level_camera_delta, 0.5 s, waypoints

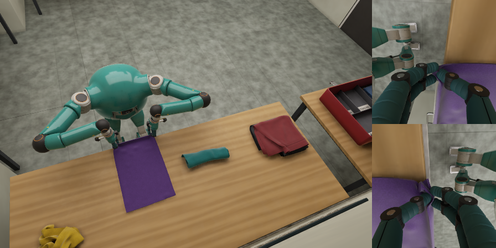R -322 1302 697, 11 99 10, -38 -6 92, 0, tips 0 -13 145, 12 2 146, -12 1 147. L -113 1301 783, -15 99 0, 36 5 -93, 0, tips 0 13 144, 12 -1 146, -12 -3 146. Base. Camera 2130, 7 83 55, 100 -8 0

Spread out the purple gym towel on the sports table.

R500499501500500500532t500486500i500524500m500524499 L500499499500500500531t500514501i500476501m500477500 B501500500
